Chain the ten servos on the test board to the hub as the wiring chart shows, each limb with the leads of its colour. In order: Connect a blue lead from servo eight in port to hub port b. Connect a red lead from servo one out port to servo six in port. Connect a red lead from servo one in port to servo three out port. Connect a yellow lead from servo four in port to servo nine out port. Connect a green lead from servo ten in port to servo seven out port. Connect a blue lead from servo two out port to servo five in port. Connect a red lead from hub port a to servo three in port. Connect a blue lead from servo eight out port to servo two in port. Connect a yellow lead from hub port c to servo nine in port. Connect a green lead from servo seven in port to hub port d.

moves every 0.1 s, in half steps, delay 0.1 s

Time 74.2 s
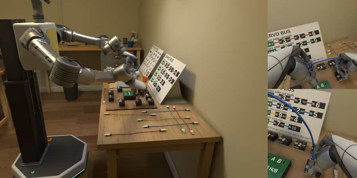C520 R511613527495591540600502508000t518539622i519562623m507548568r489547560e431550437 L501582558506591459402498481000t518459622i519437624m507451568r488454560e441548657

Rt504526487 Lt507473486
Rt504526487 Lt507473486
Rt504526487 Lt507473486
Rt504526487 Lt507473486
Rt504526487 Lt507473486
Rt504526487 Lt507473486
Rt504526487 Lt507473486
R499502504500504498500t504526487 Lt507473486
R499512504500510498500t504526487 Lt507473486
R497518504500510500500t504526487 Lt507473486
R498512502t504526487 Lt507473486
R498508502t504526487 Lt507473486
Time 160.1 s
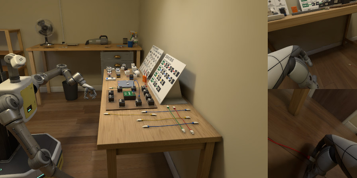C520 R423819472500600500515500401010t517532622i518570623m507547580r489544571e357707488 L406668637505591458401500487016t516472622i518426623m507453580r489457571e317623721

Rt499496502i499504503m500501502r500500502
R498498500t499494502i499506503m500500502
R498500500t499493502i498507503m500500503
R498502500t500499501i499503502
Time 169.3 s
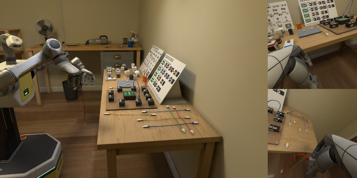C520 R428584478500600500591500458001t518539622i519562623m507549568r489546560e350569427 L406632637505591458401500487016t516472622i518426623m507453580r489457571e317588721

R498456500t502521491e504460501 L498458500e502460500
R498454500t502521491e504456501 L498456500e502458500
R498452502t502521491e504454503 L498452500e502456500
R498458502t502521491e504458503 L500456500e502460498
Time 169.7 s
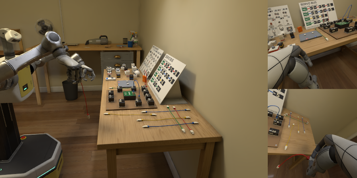C520 R428574478500600500591500458001t518539622i519562623m507549568r489546560e350558427 L406622637505591458401500487016t516472622i518426623m507453580r489457571e317577721

R498462500t502521491e504464501 L498462502e502464500
R498456500t502521491e504462501 L498458502e502462500
R498454500t502521491e504458501 L498454500e502458500
R496452499t502521491e504456503 L498452500e504456499
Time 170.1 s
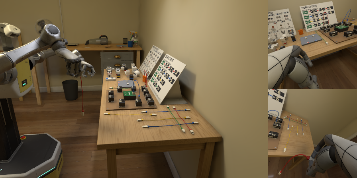C520 R428567479500600500591500458001t518539622i519562623m507549568r489546560e350552427 L406615637505591458401500487016t516472622i518426623m507453580r489457571e316571721

R498454500t502521491e504458503 L498454500e504458499
R498458500t502521491e504462501 L498458500e504462499
R498458500t502521491e504460501 L498456500e504460499
R498454500t502521491e504456501 L498454500e502456500
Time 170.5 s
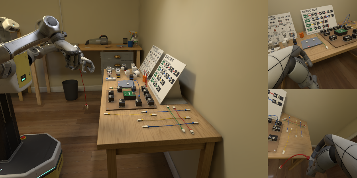C520 R428557479500600500591500458001t518539622i519562623m507549568r489546560e350541427 L406605637505591458401500487016t516472622i518426623m507453580r489457571e317560721

R498446500t502521491e504452503 L498448500e502452500
R498450502t502521491e506456503 L498452500e502456498
R496458499t502521491e504460501 L498458500e504462499
R498456500t502521491e504458501 L500456500e502458500
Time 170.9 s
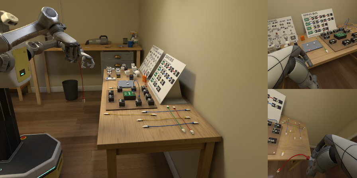C520 R428548479500600500591500458001t518539622i519562623m507549568r489546560e350533427 L406597637505591458401500487016t516472622i518426623m507453580r489457571e316552721

R498454500t502521491e504456501 L498454502e502456500
R498448500t502521491e506454503 L498450502e502454500
R496450499t502521491e504454503 L498450500e502456498
R496454499t502521491e504458503 L498454500e504460499
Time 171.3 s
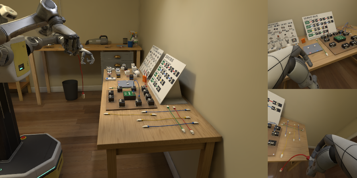C520 R428539478500600500591500458001t518539622i519562623m507549568r489546560e350524427 L406588637505591458401500487016t516472622i518426623m507453580r489457571e316543721

R498460500t502521491e504462501 L498460500e502462500
R498456502t502521491e506458501 L498456500e502458500
R498452502t502521491e504454503 L498452500e504456499
R498454500t502521491e504458503 L498454500e502460498
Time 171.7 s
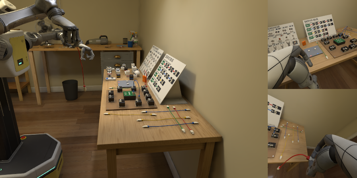C520 R428531478500600500591500458001t518539622i519562623m507549568r489546560e350515427 L406579637505591458401500487016t516472622i518426623m507453580r489457571e317534721

R496460499t502521491e506466501 L498460500e502464500
R498466500t502521491e502464500 L498466500e502466500
R498472500t502521491e500464498 L498472500e502470500
R496478499t501521491e502476500 L498480502e502480500
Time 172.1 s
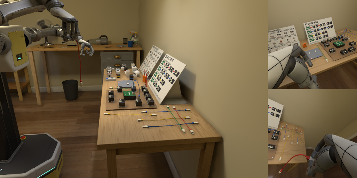C520 R428522479500600500591500458001t518539622i519562623m507549568r489546560e350507427 L406570637505591458401500487016t516472622i518426623m507453580r489457571e317526721

R496484499t501521491e504488501 L498486502e502488500
Rt501521491e506498503
Rt501521491
Rt501521491
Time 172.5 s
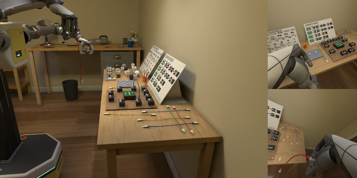C520 R428520478500600500591500458001t518539622i519562623m507549568r489546560e349503426 L406568637505591458401500487016t516472622i518426623m507453580r489457571e316523721

R498496502t501521491 L498496500
Rt501521491
Rt501521491
Rt501521491 B501499500
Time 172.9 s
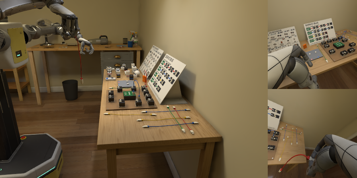C520 R428520479500600500591500458001t518539622i519562623m507549568r489546560e349503427 L406568637505591458401500487016t516472622i518426623m507453580r489457571e317523721

Rt501521491 B507495500
Rt501521491 B516487500
Rt501521491 B525479500
Rt501521491 B533473500
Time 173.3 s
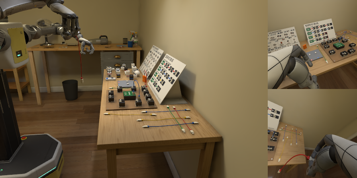C520 R431519477501600500591499458001t518539622i519562623m507549568r489546560e356503423 L409568635506590458401500487016t516472622i518426623m507453580r489457571e323523717

Rt501521491 B541467500
Rt501521491 B547462500
Rt501521491 B552458500
Rt501521491 B554457500
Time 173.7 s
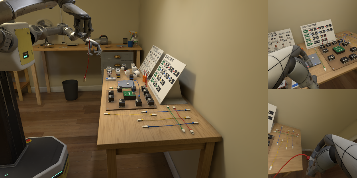C520 R451519464500600500591500458001t518539622i519562623m507549568r489546560e376503410 L429568623505591458401500487016t516472622i518426623m507453580r489457571e343523705

Rt501521491 B554456499
Rt501521491 B553456499
Rt501521491 B550459500
Rt501521491 B546463500
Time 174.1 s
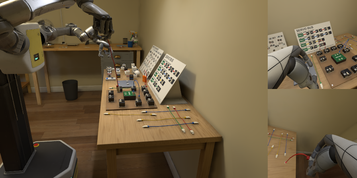C520 R473520451500600500591500458001t518539622i519562623m507549568r489546560e394503399 L451568609505591458401500487016t516472622i518426623m507453580r489457571e361523693

Rt501521491 B539468500
Rt501521491 B531475500
Rt501521491 B522482500
Rt501521491 B513490500
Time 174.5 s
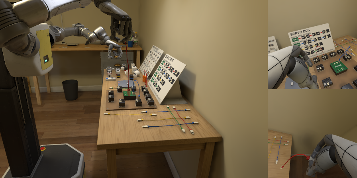C520 R491520439500600500591500458001t518539622i519562623m507549568r489546560e411503388 L469568598505591458401500487016t516472622i518426623m507453580r489457571e379523682

Rt501521491
Rt501521491
Rt501521491
Rt501521491
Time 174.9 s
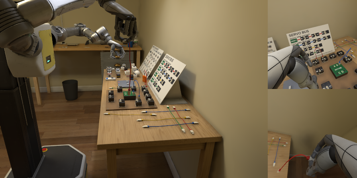C520 R494519438500600500591500458001t518539622i519562623m507549568r489546560e415503386 L472568596505591458401500487016t516472622i518426623m507453580r489457571e382522680

Rt501521491
Rt501521491
Rt501521491
Rt501521491
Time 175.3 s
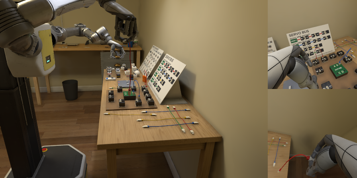C520 R494520438500600500591500458001t518539622i519562623m507549568r489546560e415503386 L472568596505591458401500487016t516472622i518426623m507453580r489457571e383523680

Rt501521491
Rt501521491
Rt501521491
Rt501521491
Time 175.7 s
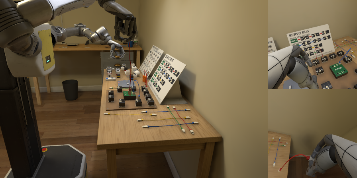C520 R494519438500600500591500458001t518539622i519562623m507549568r489546560e415503386 L472568596505591458401500487016t516472622i518426623m507453580r489457571e383523680

Rt501521491
Rt501521491
Rt501521491
R498498502t501521491
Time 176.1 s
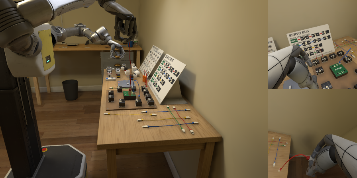C520 R494519438500600500591500458001t518539622i519562623m507549568r489546560e415503386 L472568596505591458401500487016t516472622i518426623m507453580r489457571e383523680

R497498506t501521491
R498498514500498500500t501521491
R497498522500496500500t501521491
R498498530500494500500t501521491 L498498498
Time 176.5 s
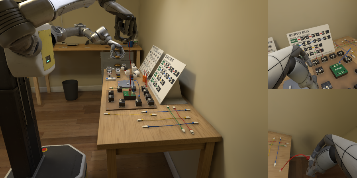C520 R494519440500600500591500459001t518539622i519562623m507549568r489546560e416503386 L472568596505591458401500487016t516472622i518426623m507453580r489457571e383523680

R497498540500492500500t501521491 L501500496
R497498550500492500500t501521491 L501500490
R498498560500490500500t501521491e539496523 L504500484
R499500568500488500500t501521491e541490528 L509500477
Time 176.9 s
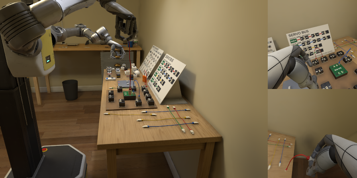C520 R494519448500600500593500464001t518539622i519562623m507549568r489546560e422504389 L472568595505591458401500487016t516472622i518426623m507453580r489457571e384524680

R498498578500486500500t501521491e546490532 L512502469
R499498589502484500500t501521491e551486541 L515504464
R499498597502484500500t501521491e556484548 L517504460
R498496605500482500500t501521491e556474554 L518502458
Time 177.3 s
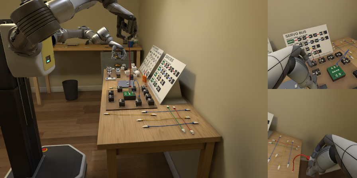C520 R494519465500600500596500473001t518539622i519562623m507549568r489546560e431502395 L476569588505591458401500487016t516472622i518426623m507453580r489457571e391528678

R498498609500480500500t501521491e559478560 L516502456
R497496613502480500500t501521491e556476564 L516504456
R499498613502480500500t501521491e555476570 L518502456
R500498611502480498500t501521491e553482573 L518502456
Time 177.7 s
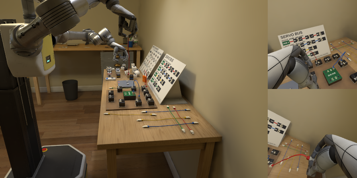C520 R494519488499600499599500486001t518539622i519562623m507549568r489546560e443497407 L479570579505591458401500487016t516472622i518426623m507453580r489457571e402533673

R498498607502482498500t501521491 L516504458
R499498601502482498500t501521491 L516504458
R498496593502484500500t501521491 L518502456
R497498582502486500500t501521491 L518502456
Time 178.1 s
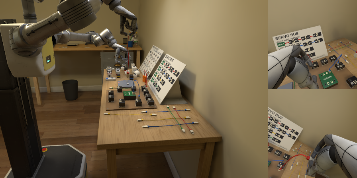C520 R495519509500600499600500500001t518539622i519562623m507549568r489546560e453494423 L483571571505591458401500487016t516472622i518426623m507453580r489457571e411538667

R499498572502486498500t501521491 L518502456
R498498562502488498500t501521491 L516504458
R497498552500490498500t501521491 L513502459
R499498542500492500500t501521491 L513500465
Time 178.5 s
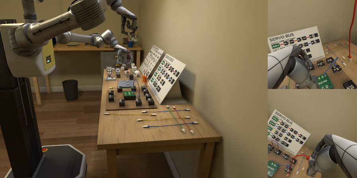C520 R495519524500600500600500508001t518539622i519562623m507549568r489546560e459494435 L487572562505591458401500487016t516472622i518426623m507453580r489457571e420541660

R498498534502494500500t501521491 L510500471
R497498526502496500500t501521491 L507502479
R498498516t501521491 L504500486
R497498508500498498500t501521491 L501498492
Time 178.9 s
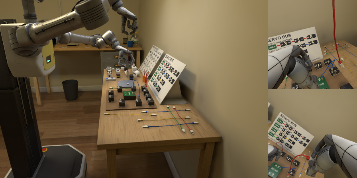C520 R495519531499600500599501512001t518539622i519562623m507549568r489546560e462494441 L490573557505591458401500487016t516472622i518426623m507453580r489457571e425543655

Rt501521491
Rt501521491
Rt501521491
Rt501521491
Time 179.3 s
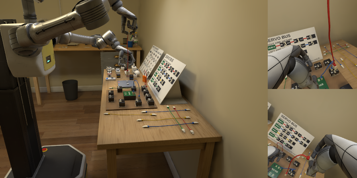C520 R495519532500600500599500513001t518539622i519562623m507549568r489546560e462494442 L490572556505591458401500487016t516472622i518426623m507453580r489457571e426543655

R498498500t501521491
Rt501521491
Rt501521491
R496498497t501521491
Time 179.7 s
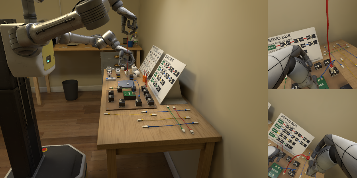C520 R495519532500600500599500513001t518539622i519562623m507549568r489546560e462494442 L490572556505591458401500487016t516472622i518426623m507453580r489457571e426543655

Rt501521491
Rt501521491
Rt501521491
Rt501521491
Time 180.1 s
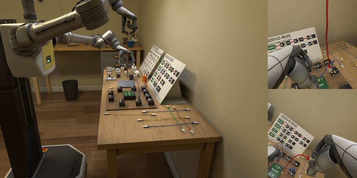C520 R495519532500600500599500513001t518539622i519562623m507549568r489546560e462494442 L490572556505591458401500487016t516472622i518426623m507453580r489457571e426543655

Rt501521491
Rt501521491
Rt501521491
Rt501521491
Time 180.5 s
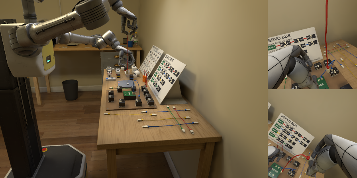C520 R495519532500600500599500513001t518539622i519562623m507549568r489546560e462494442 L490572556505591458401500487016t516472622i518426623m507453580r489457571e426543655

Rt501521491
Rt501521491
Rt501521491
Rt501521491
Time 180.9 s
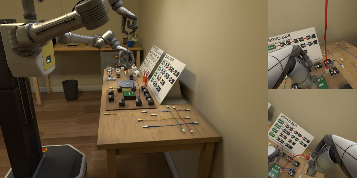C520 R495519532500600500599500513001t518539622i519562623m507549568r489546560e462494442 L490572556505591458401500487016t516472622i518426623m507453580r489457571e426543655

Rt501521491
Rt501521491
Rt501521491
Rt501521491
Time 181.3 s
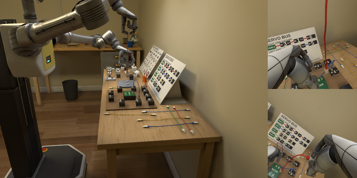C520 R495519532500600500599500513001t518539622i519562623m507549568r489546560e462494442 L490572556505591458401500487016t516472622i518426623m507453580r489457571e426543655

Rt501521491
Rt501521491
Rt501521491
Rt500521491
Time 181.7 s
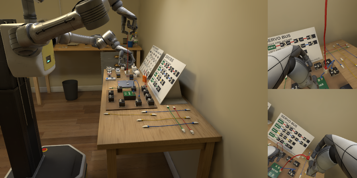C520 R495519532500600500599500513001t518539622i519562623m507549568r489546560e462494442 L490572556505591458401500487016t516472622i518426623m507453580r489457571e426543655

Rt500521491
Rt500521491
Rt500521491
Rt500521491
Rt500521491
Rt500521491
Rt500521491 L497502494502500500500
Rt500521491 L498506486504498503500
Rt500521491 L501510476505496505500e528496471
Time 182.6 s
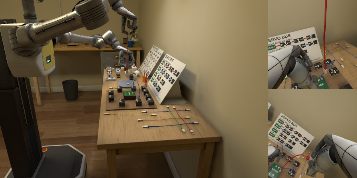C520 R495519532500600500599500513001t518539622i519562623m507549568r489546560e462494442 L490573556505591458401500487016t516472622i518426623m507453580r489457571e426544654

Rt500521491 L502514466507494507500e535496464
Rt500521491 L503516462507496507500
Rt500521491 L501514462505498505500
Rt500521491 L500510472
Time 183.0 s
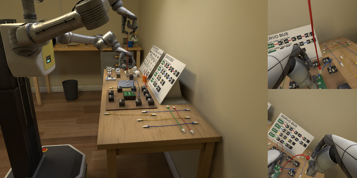C520 R495519531500600500599500513001t518539622i519562623m507549568r489546560e462494442 L491576550502593462401496484016t516472622i518426623m507453580r489457571e432543648

Rt500521491 L500506482
Rt500521491 L499502490
Rt500521491
Rt500521491
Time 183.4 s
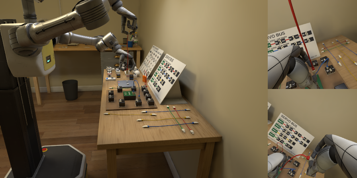C520 R495519531500600500599500513001t518539622i519562623m507549568r489546560e462494442 L491578546502593463401495484016t516472622i518426623m507453580r489457571e435545644

Rt500521491
Rt500521491 Lt500499500
Rt500521491 Lt501496500i500504500
Rt500521491 Lt501495500
Rt500521491 Lt501495500i501505500
Rt500521491 Lt501495500i501505500
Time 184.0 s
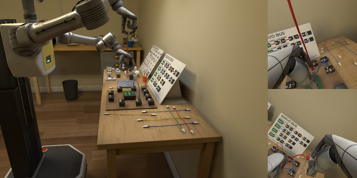C520 R495519531500600500599500513001t518539622i519562623m507549568r489546560e462494442 L491578546502593463401495484011t517468622i518429623m507453580r489457571e435545643

Rt500521491 Lt501495500i501505500
Rt500521491 Lt501495500i500505500
Rt500521491 Lt501496500i500505500
Rt500521491 Lt500499500i500502500
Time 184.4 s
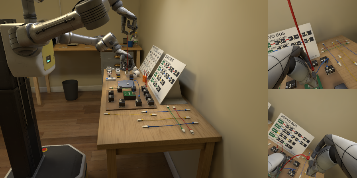C520 R495519531500600500599500513001t518539622i519562623m507549568r489546560e462494442 L491578546502593463401495484002t518462622i519435624m507453580r489457571e435545643

Rt500521491 Lt500493497i501507496m500500499
Rt500521491 Lt501483493i503516491m500500497r500499497
Rt500521491 Lt503474488i505524485m500500496r500500497
Rt500521491 Lt503474488r500500497
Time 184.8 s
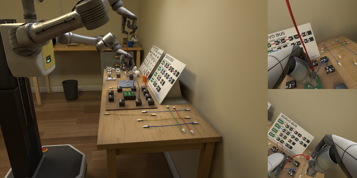C520 R495519531500600500599500513001t518539622i519562623m507549568r489546560e462494442 L491578546502593463401495484000t518461622i519437623m507453578r489456569e435545643

Rt500521491 Lt503474487i505524485m500500497r500500497
Rt500521491 Lt503474487m500500497r500500497
Rt500521491 Lt503474487m500500497r500500497
Rt500521491 Lt503474487m500500497r500499497
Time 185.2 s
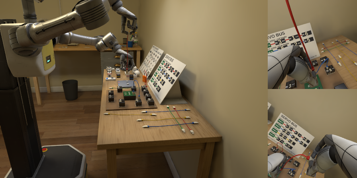C520 R495519531500600500599500513001t518539622i519562623m507549568r489546560e462494442 L491578546502593463401495484000t518460622i519437623m507453574r489456565e435545643

Rt500521491 Lt502477489i504522487m500500497
Rt500521491 Lt501489496i502511495m500500499r500501500
Rt500521491 Lt500501500i500501500m500500502r500501502
Rt500521491 Li500499500
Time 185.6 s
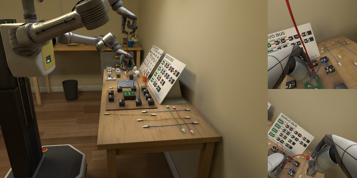C520 R495519531500600500599500513001t518539622i519562623m507549568r489546560e462494442 L491578546502593463401495484000t518460622i520437623m507453571r489456563e435545643

Rt500521491 Lt500501500
Rt500521491 Li500499500
Rt500521491 Lt500501500i500498500
Rt500521491 Lt499506500i499494500m500500501r500500501
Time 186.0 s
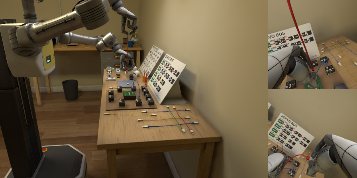C520 R495519531500600500599500513001t518539622i519562623m507549568r489546560e462494442 L491578546502593463401495484003t518463622i519435623m507453574r489457565e435545643

Rt500521491 Lt498510500i498491500m500500504r500500504
Rt500521491 Lt499508500i499494500m500500505r500500505
Rt500521491 Lm500500504r500500504
Rt500521491 Lm500500503
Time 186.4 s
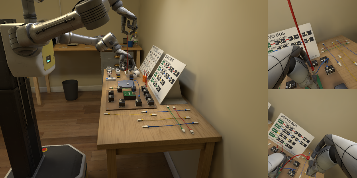C520 R495519531500600500599500513001t518539622i519562623m507549568r489546560e462494442 L491578546502593463401495484016t516472622i518427623m507453578r489457569e435545643

Rt500521491 Li499500500r500500501
Rt500521491 Lr500500501
Rt500521491
Rt500521491
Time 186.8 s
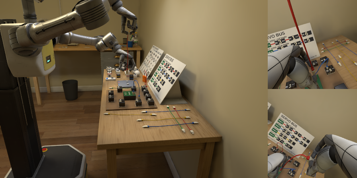C520 R495519531500600500599500513001t518539622i519562623m507549568r489546560e462494442 L491578546502593463401495484016t516472622i517426623m507453580r489457571e435545643

Rt500521491
Rt500521491
Rt500521491 L498500500500498500500
Rt500521491 L500502502500494498500
